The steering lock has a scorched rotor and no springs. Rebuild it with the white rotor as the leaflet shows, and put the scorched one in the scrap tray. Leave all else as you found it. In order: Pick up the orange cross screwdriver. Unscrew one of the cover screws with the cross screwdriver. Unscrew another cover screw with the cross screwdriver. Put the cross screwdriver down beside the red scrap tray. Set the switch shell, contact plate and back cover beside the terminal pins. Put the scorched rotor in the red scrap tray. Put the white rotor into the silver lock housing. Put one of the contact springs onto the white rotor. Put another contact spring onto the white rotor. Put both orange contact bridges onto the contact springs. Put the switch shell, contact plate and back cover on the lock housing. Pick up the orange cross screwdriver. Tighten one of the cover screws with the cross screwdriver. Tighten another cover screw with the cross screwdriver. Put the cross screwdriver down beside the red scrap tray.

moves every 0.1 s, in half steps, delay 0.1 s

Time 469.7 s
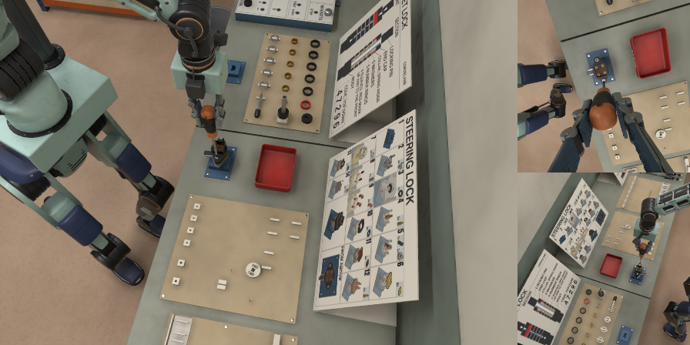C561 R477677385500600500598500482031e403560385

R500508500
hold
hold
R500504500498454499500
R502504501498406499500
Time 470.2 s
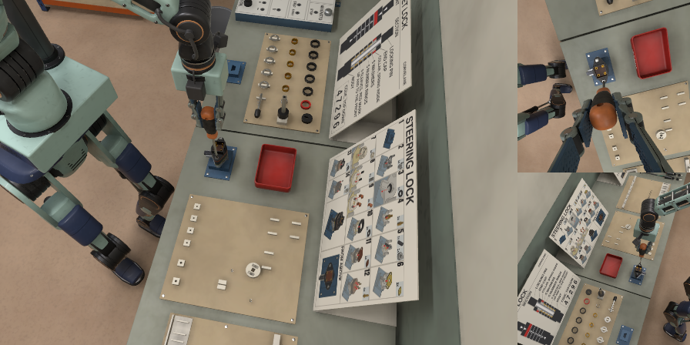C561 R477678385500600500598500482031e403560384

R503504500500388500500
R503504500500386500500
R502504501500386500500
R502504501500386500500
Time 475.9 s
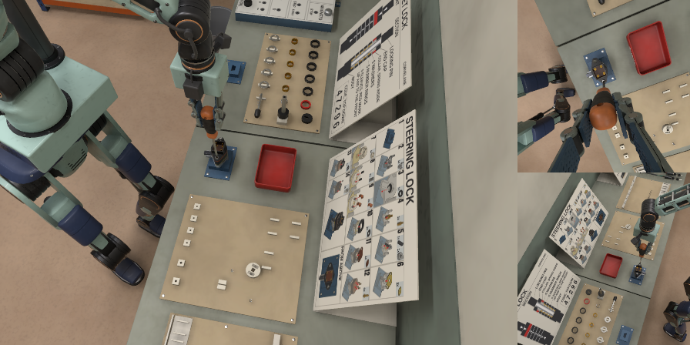C561 R477678385500600500596500471031e403560385

R503504500500388500500
R503504500500386500500
R503504500500384500500e503504479
R503504500500384500500
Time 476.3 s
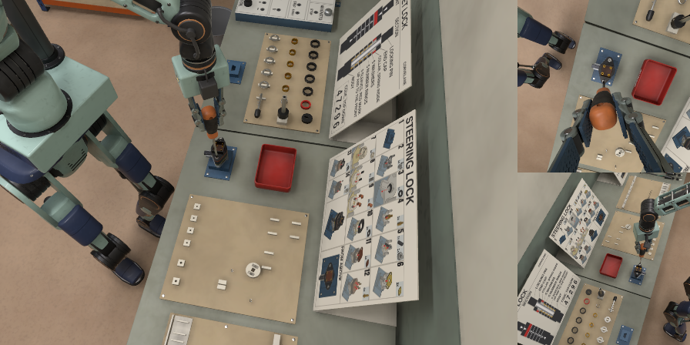C561 R477678385500600500588500547031e404560382

R503504500500382500500
R502504501500386500500
R502504501500386500500
R500504500501384498500e500506473
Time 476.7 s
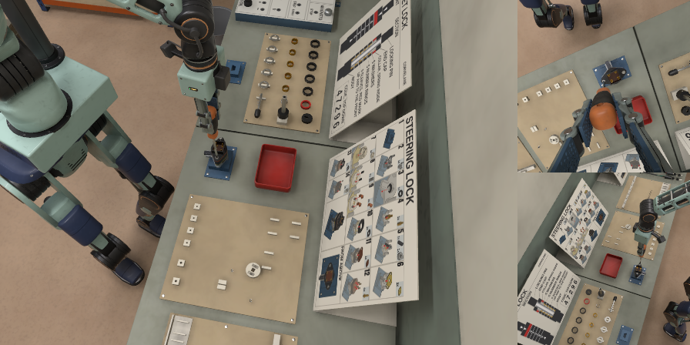C561 R478678385500600500521501598031e404561378

R500504500501382498500
R499504502500384500500
R500504503500386500500
R499504502500382500500
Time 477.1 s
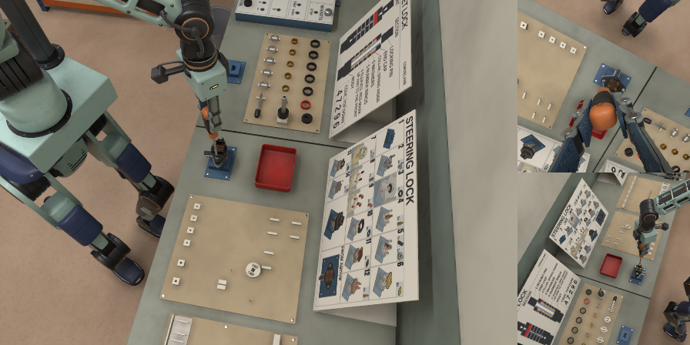C561 R478678386500600500440500580031e404562373

R497504500500384500500e500514457
R499502502502384501500
R498502499502384501500
R498502499502384501500
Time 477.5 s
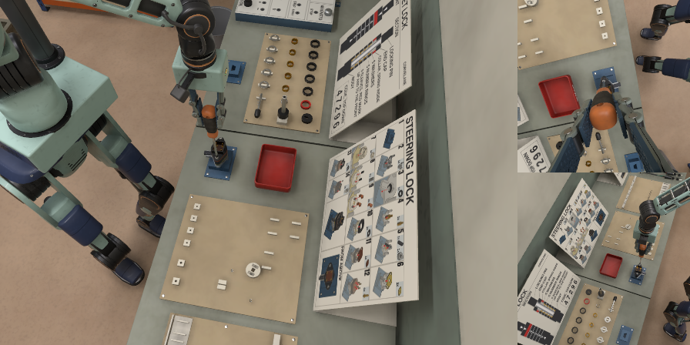C561 R477678386500600499400500505031e404565365

R497502500500384500500
R497502497500384500500
R497502497502384501500
R498502496502392501500
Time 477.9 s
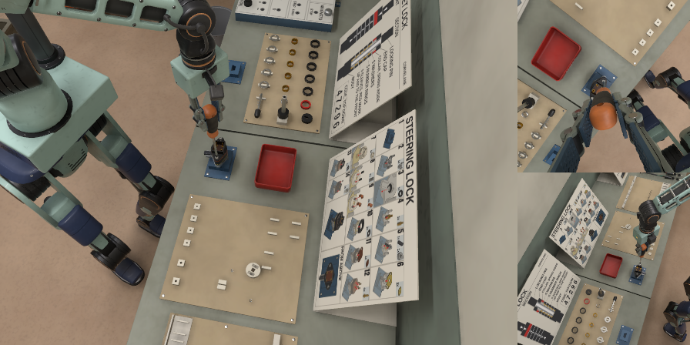C561 R477678386500600499432499427031e405570354

R500496497502434501500
R500490500
R500490500
R500494500498508499500
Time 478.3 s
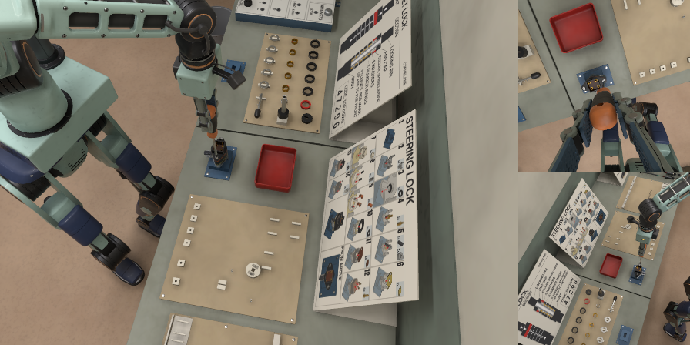C561 R477677386500600500477500403031e405575346

R500498500500548500500e496486520
R500500503500592500500
R503500503500610500500
R502500501500614500500
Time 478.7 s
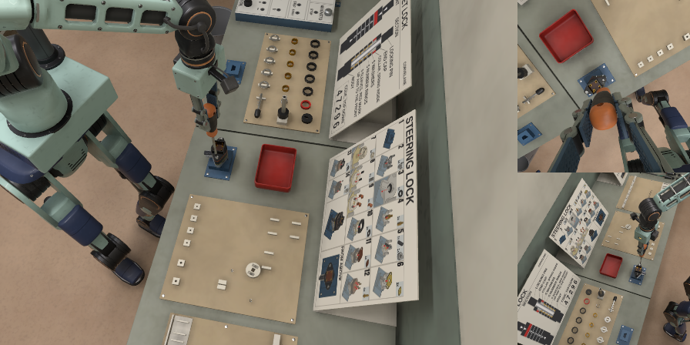C561 R477676386500600500444500417031e404571351

R501500498500614500500
R501498498500614500500
R503498500500614500500
R503500500499614502500
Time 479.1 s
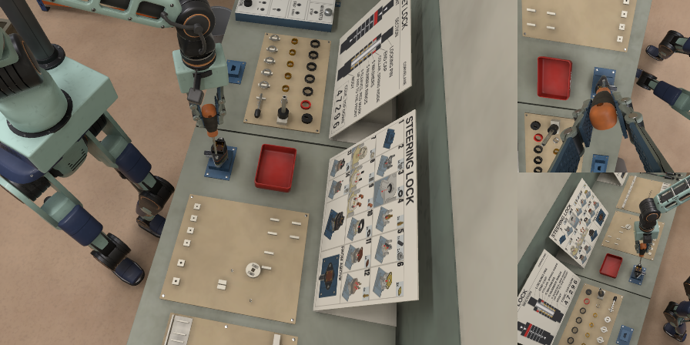C561 R477676386500600500401500488031e403565364

R501500498499612502500e501490533
R501498498500614500500
R500500497500616500500
R500500497500614500500
